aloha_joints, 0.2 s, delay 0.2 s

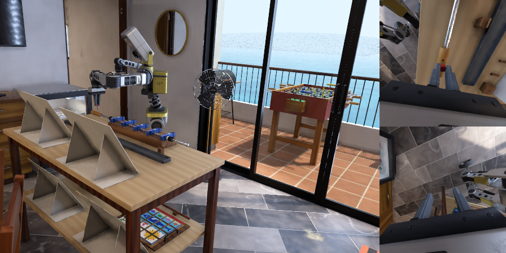R joints 73 85 -58 131 -81 102 151, 300 -329 188, 0 0 -100, -97 25 0, 50. L joints 91 59 -89 121 91 -91 17, 375 225 135, 0 1 -100, 71 71 0, 13. Torso joints 431. Base. Camera -89 2317 610, -10 -95 -29, -100 8 5
[1.586, 1.032, -1.556, 2.105, 1.589, -1.596, 0.290, 0.12, 1.273, 1.492, -1.009, 2.284, -1.409, 1.787, 2.632, 0.46, 0.431, 0.000, 0.000, 0.000]

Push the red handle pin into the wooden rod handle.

[1.550, 1.038, -1.573, 2.109, 1.548, -1.562, 0.288, 0.00, 1.273, 1.492, -1.009, 2.284, -1.409, 1.787, 2.632, 0.46, 0.431, 0.000, 0.000, 0.000]
